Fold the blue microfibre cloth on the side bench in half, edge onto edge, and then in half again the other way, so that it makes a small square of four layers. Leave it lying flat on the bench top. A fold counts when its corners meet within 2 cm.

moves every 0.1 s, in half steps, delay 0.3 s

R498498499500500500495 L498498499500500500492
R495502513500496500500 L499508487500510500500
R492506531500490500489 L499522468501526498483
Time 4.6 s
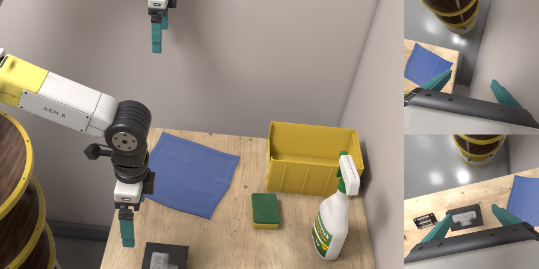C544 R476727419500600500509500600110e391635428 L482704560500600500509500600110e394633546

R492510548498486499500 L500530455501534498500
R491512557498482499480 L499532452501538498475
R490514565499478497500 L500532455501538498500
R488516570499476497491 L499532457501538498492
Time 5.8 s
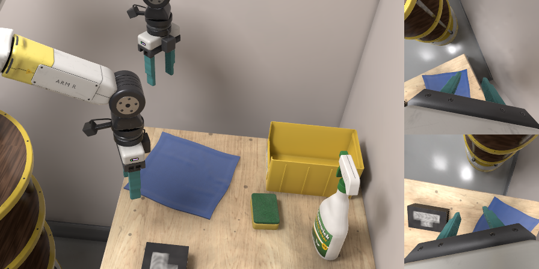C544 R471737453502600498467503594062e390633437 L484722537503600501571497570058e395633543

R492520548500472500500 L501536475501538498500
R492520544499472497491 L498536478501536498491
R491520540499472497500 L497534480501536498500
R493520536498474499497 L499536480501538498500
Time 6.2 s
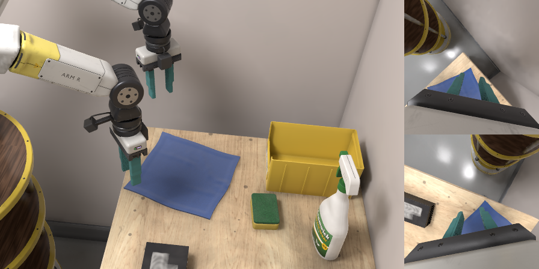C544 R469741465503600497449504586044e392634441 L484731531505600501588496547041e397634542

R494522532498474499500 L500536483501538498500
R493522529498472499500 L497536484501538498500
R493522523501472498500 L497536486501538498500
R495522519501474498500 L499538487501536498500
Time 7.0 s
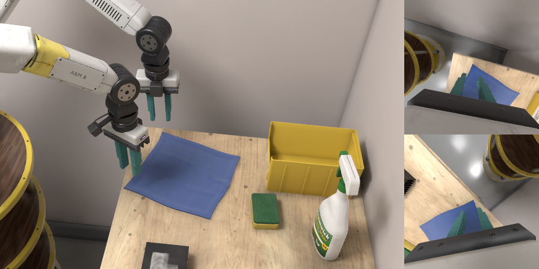C544 R467751479506600497419507558032e396636445 L484747524506600499599494491032e403638544

R497514503499480497500 L497526497501528498500
R498504499 L499510497
R498500499
hold
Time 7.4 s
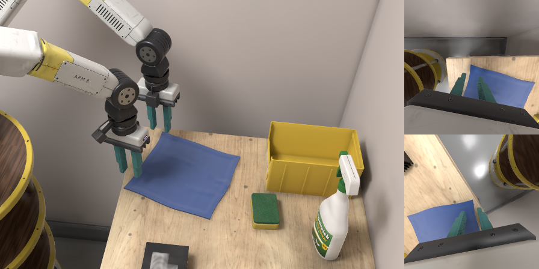C544 R467756480507600497409508540032e399638446 L484756523507600497593493464032e407642547

hold
hold
R496498499
L494498498
R496498499
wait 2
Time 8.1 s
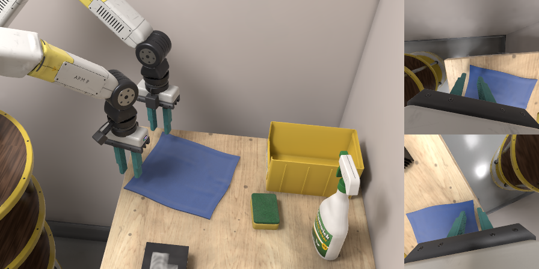C544 R467757480508600497408508538032e399638445 L485757523507600497592492462032e407642547

R498500499 L498500499
R498514499 L500514500
R499530497 L500530500
R501534498 L501534498
R500530500 L498528499
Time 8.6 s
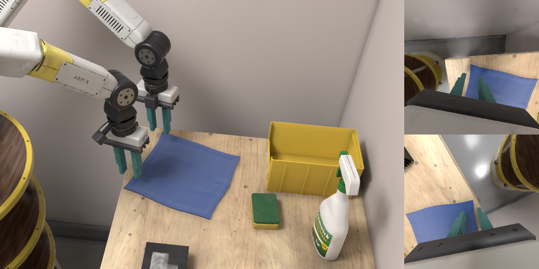C544 R467757480508600497408508538032e399638445 L484757523507600497592492462032e407642547

R497522501 L498522499
R498516499500500500492 L498516499501500498491
R499508497
R499502497500500500484 L499502497500500500483
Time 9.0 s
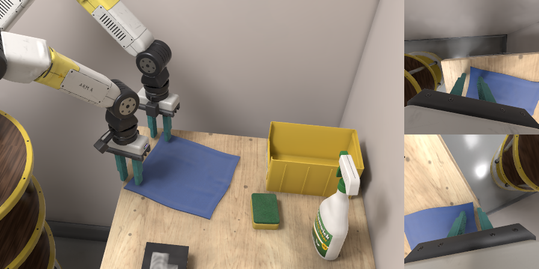C544 R467764480508600497408508538032e402641446 L485764523507600497592492462032e411645547

R501502496 L501500498
R501502498502500501493 L501500498500500500477
R501500496 L501500498
R499502497500500500495 L501500498500500500495
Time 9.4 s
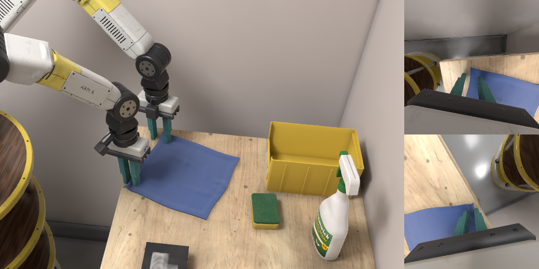C544 R467765480508600497408508538016e404642447 L485766523507600497592492462031e411646547

R499502497500500500495 L501500498500500500495
R499502497 L501500498
R501502496 L501502496
L501500496
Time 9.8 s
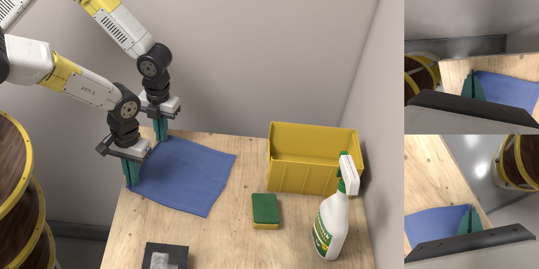C544 R468765480508600497408508538005e404642446 L485765523507600497592492462004e412646547

R501502496500500500490 L503500499500500500490
hold
hold
L499500497
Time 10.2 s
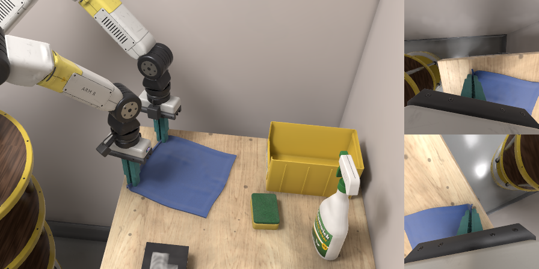C544 R469765480508600498408508538004e404642446 L486765522507600497592492462003e412646547

hold
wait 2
R481484506499502502500 L480484507
R462466516500500504500 L463466518501500503500
R451448522500500504500 L452448525502500505500
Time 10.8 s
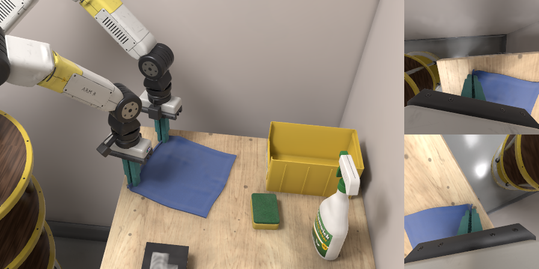C544 R469765480508600498408508538004e404642446 L486765522507600497592492462003e413646547

R454438521502500507500 L453436523503500508500
R472426513505500510500 L470424512504500512500
R497422501507500515500 L496422500505500515500
R533442480507500515500 L532442482507500515500
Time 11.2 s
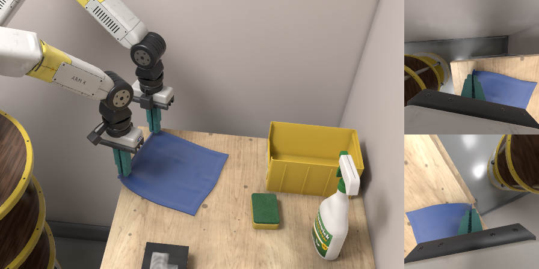C544 R461757483505600498408506538004e399638446 L479757526505600498592494462003e406641548

R560468465506500513500 L560470467508500514500
R568492462504500512500 L568494462505500510500
R559504469503500508500 L560504467503500508500
R533506480 L532504482
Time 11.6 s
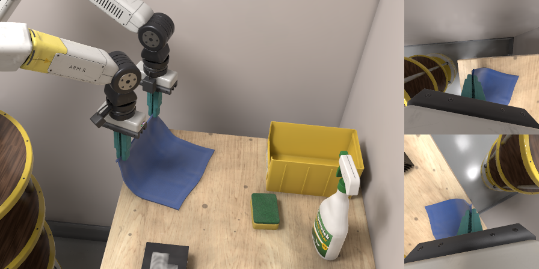C544 R464743482496600502408496538004e396636443 L481743525495600502592505462003e404639546

R509500493500500500500
hold
hold
hold
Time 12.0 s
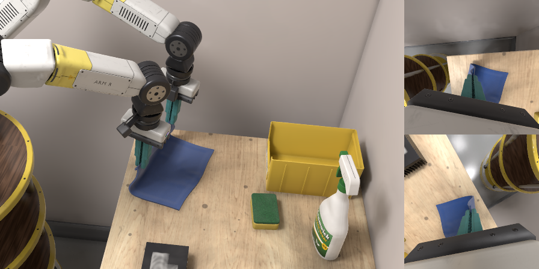C544 R475744477491600504408490538004e405643440 L492744519490599504592511462003e417649541

hold
R498500499
L500498500
hold
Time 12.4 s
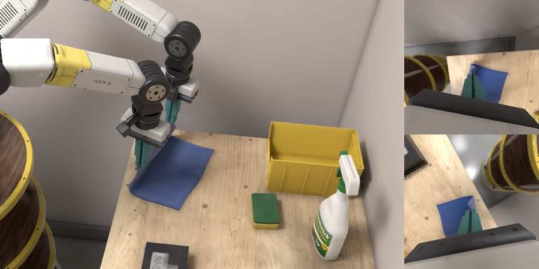C544 R475744477491600504408490538004e405644441 L492744519491599504592510462003e417649541

hold
hold
R525510484502500505500 L526510482501500503500
R555522467503500508500 L556522466504500506500
R569538458503500508500 L571540459505500510500
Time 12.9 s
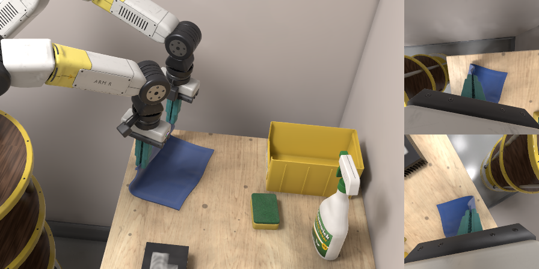C544 R475744477491600504408490538004e405644441 L492744520491599504592510462003e417649541

R566546461503500508500 L569546460503500508500
R553550467503500508500 L556550466504500506500
R540552472502500505522 L542552473504498506523
R526546482501500503500 L526548482
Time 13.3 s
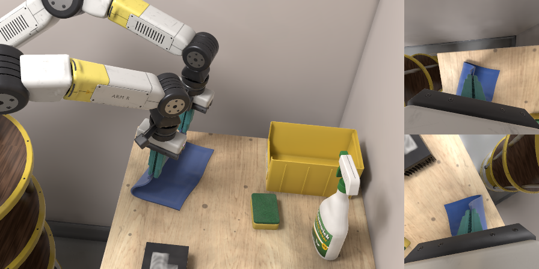C544 R485749471486599506408485538004e415653439 L502749514486599505591515462003e429662534

R516538491 L514538490
R506520496 L505520498
R501506498
hold
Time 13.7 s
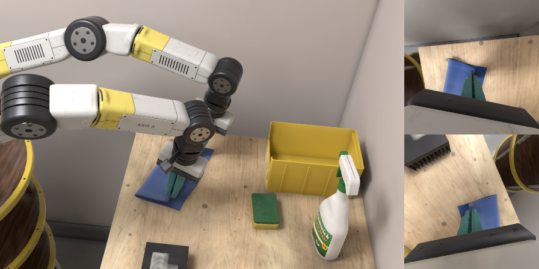C544 R495760465481598507409480537004e425667439 L513760508481598507591520463003e440682524

hold
hold
hold
hold
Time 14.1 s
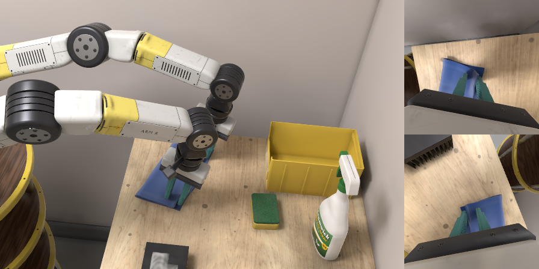C544 R496763465482598507409480537026e426670439 L514763507482598507591520463026e441685523

hold
hold
R495498502 L494498500
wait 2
L496498500
hold
R498494499 L497494501500500500512
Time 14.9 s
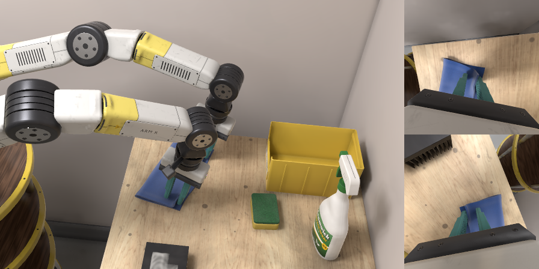C544 R496763465482598507409480537026e426669439 L514763507482598507591520463026e440684523

R500478496498510499500 L501478498500490500500
R502460490498520499500 L506460496501478498500
R497452486497526497500 L504456495501470498500
R489454485495530496500 L501462498501464498500
R481454482494534498500 L497470501501462498500
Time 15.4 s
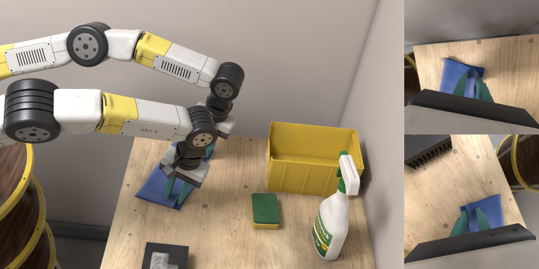C544 R496761465482598507410481540026e426669439 L514761507481598507592520466026e441685523

R474456479496534499500 L496476505501462498500
R469456475497532497500 L493480506501462498500
R463456473495532496500 L491484507501462498500
R457458473494532498500 L489488507501462498500
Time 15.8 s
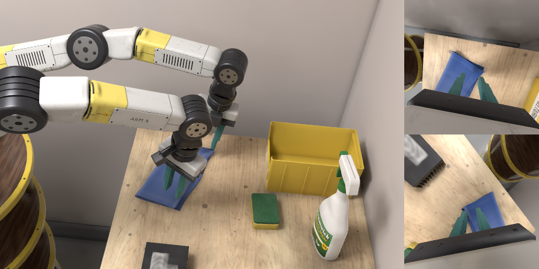C544 R495751461486599508421484560026e420660438 L516752507482598503598518491038e441685521

R451460471494532498500 L488492508501462498500
R446460467494532498500 L488496510501462498500
R443462464496534499500 L489498513501462498500
R441464463496534499500 L489500513499462497500
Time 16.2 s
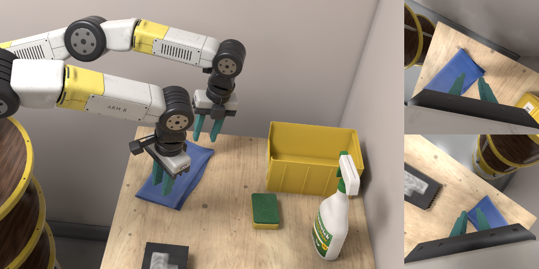C544 R487742456490599508438488578026e410649435 L515749508483598498597517519038e439681525

R439466462494532498500 L489502513499462497500
R435468463494532498500 L487504512501462498500
R434470460494532498500 L489506513501462498500
R433472457496532499500 L489508511501462498500
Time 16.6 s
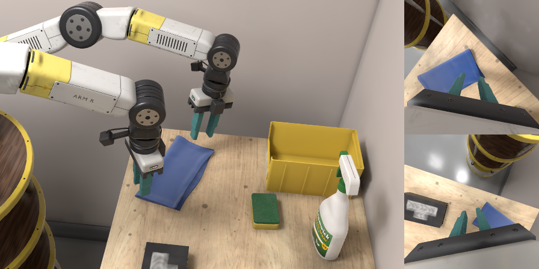C544 R476734448494600506460492591026e396637433 L513749511485599494587516547038e436674530

R433476456496532499500 L491510512501462498500
R435480458494530498500 L493512508501462498500
R440482460494528498500 L494512511501462496500
R449486466496524499500 L493514506501464496500
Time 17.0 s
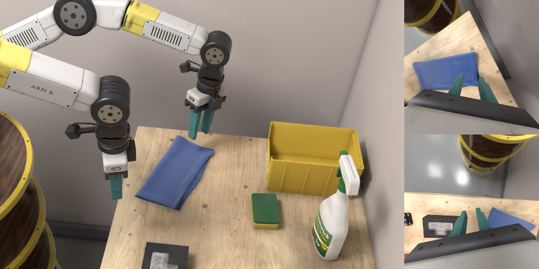C544 R462728439498600504483496598026e380629432 L511751513488599491570515570038e432668533

R457490471498520499500 L496514505501466498500
R476494484 L497510501500478500500
hold
R498498499
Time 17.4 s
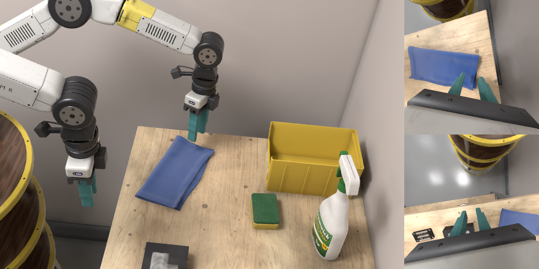C544 R449724430500600501504499600026e366624431 L510754515493599489548513587038e429663535

hold
L497500501
L497516501
L496534499
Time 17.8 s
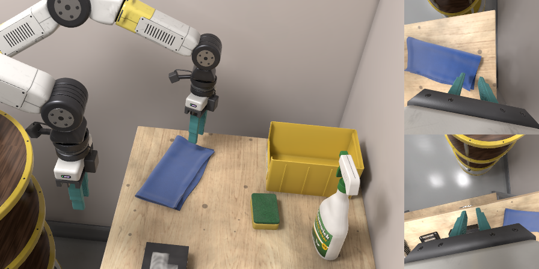C544 R446723428500600500509500600026e364623431 L510755515494599488539513591038e429663535

L496538499
R497500501500502500500 L497530501
L499522502
L498518499499500497491
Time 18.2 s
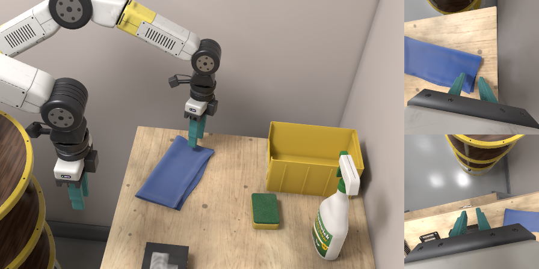C544 R446723428500600500509500600026e364623431 L509760515494599488539513591038e430664535

L496510499
L496502499500500500481
L497500497499500502500
L497498497497500501483
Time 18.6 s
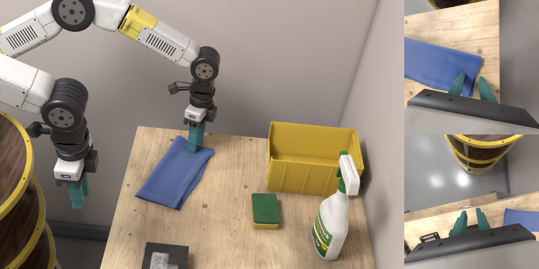C544 R446723428500600500509500600026e364623431 L510765515495599488539513591038e431666535

L496500499493500502500
L496500499492500503495
L497500497490500505495
L497500497490500505500
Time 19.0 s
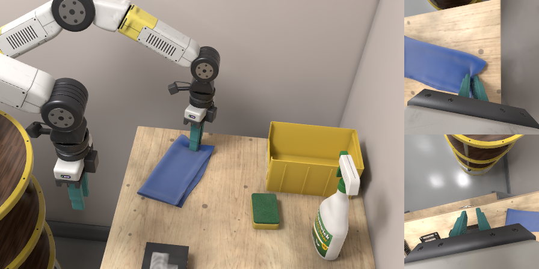C544 R446723428500600500509500600026e364623431 L509765514494599486539515591010e431666535

L496498499490500505500
L495498496488500504500
hold
L497500497497500501500
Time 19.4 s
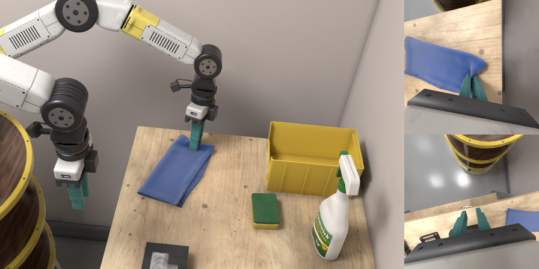C544 R446723428500600500509500600026e364623431 L509765514491597479538523590008e432669538

hold
hold
hold
L493478491503500497500
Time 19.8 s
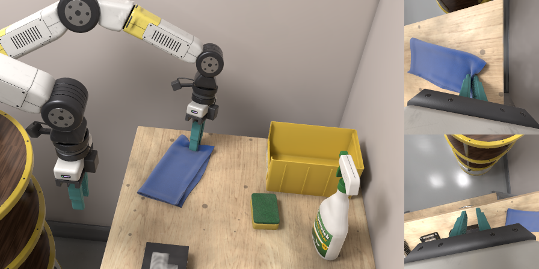C544 R446723428500600500509500600026e364623431 L509765514489596475538527588008e433670540

L488456481508500497500
L483440470513500494500
L482438463517500494500
L477436453521500491500
R498498499 L472440444523500490500e467452447
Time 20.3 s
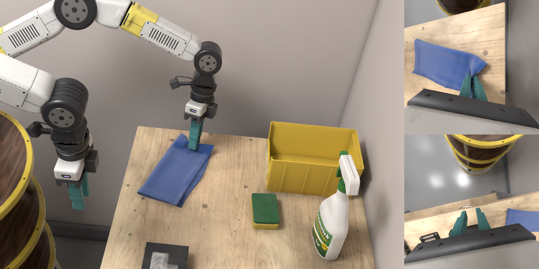C544 R446723428500600500509500600026e364623431 L508760511491597478538524589007e431666538

L468452437526500488500
L467470434526500488500
L468486437525500490500
L474498445522500491500
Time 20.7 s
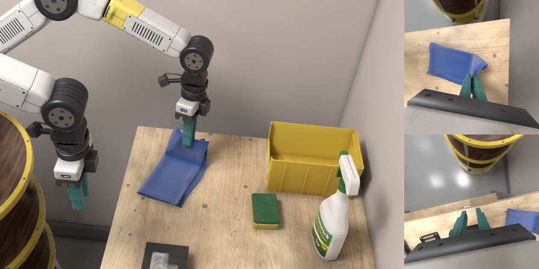C544 R446723428500600500509500600026e364623431 L503747501497600492539509592007e423654528

L484502468
L493500491
L497500503500500500500
hold
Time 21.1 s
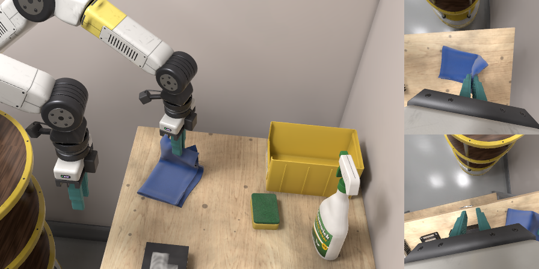C544 R446723428500600500509500600026e364623431 L497744488504599510539489591007e417648514

hold
hold
L499498502
hold
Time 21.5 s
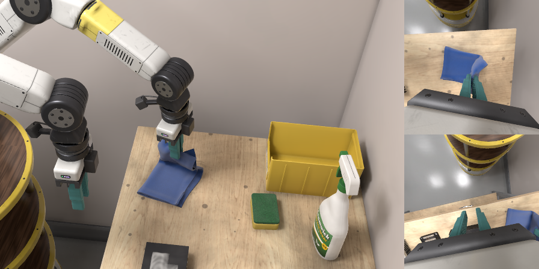C544 R446723428500600500509500600026e364623431 L497744486505599512539487591007e417648513

hold
hold
L489512479510500495500
L480524458518500492500
L474536450521500491500
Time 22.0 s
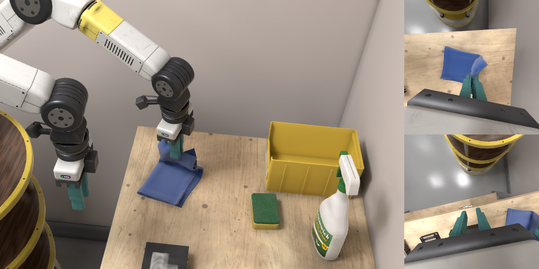C544 R446723428500600500509500600026e364623431 L497744486505599512539487591007e417648513

L476544457521500491500
L480548462518500492500
L485544471513500494527
L488536481508500497500
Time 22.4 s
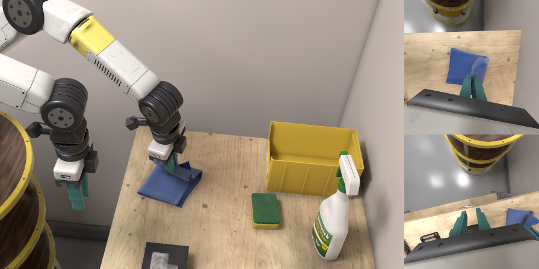C544 R446723428500600500509500600026e364623431 L493750478510597524538474589006e416649504

L490528486
L494516493
hold
hold
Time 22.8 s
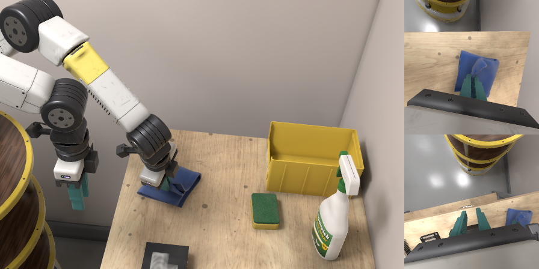C544 R446723428500600500509500600026e364623431 L490759472513594532537466586006e416654494

hold
hold
L497498501
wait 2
L495476492497500501500
L490454486493500502500
L490436492488500504500
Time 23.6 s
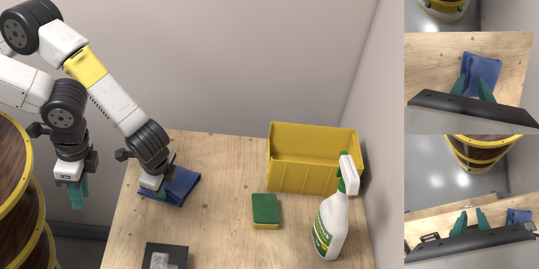C544 R446723428500600500509500600026e364623431 L490761471513594532537466586033e416654492

L491428507482500508500
L494426532477500510500
L494432555477500510500
L494444573479500509500
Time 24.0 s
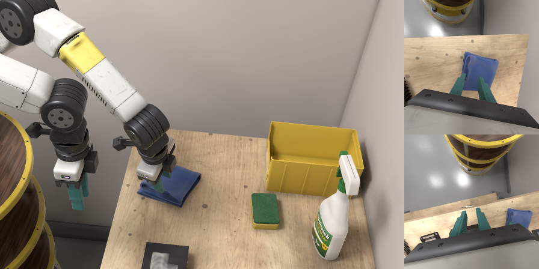C544 R446723428500600500509500600026e364623431 L489751469511596525538472588033e414651496

L492454583484500509500
L491464586486500508500
L491472586487500506500
L490478582490500505500
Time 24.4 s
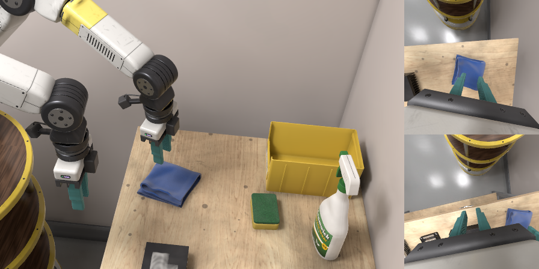C544 R446723428500600500509500600026e364623431 L488737482504599510539489591033e410642511

L491484569492500503500
L493490540
hold
hold
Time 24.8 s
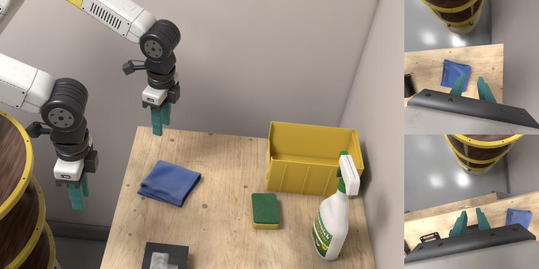C544 R446723428500600500509500600026e364623431 L486731500501600501540499592033e406638525

hold
hold
hold
hold
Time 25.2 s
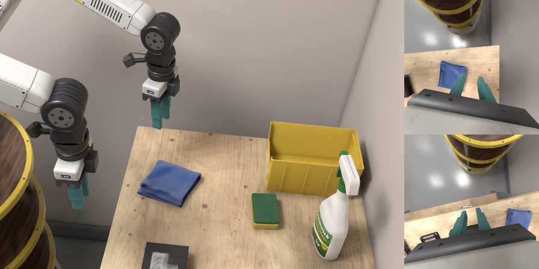C544 R446723428500600500509500600026e364623431 L486731503500600500540500592033e404637528

hold
hold
hold
hold
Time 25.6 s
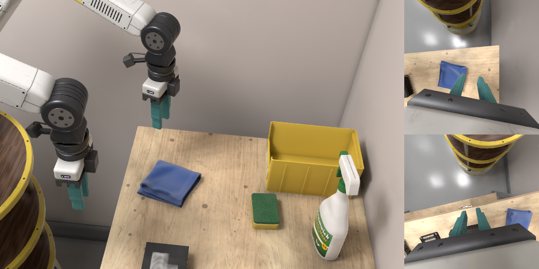C544 R446723428500600500509500600026e364623431 L486731503500600500540500592033e404637528

hold
hold
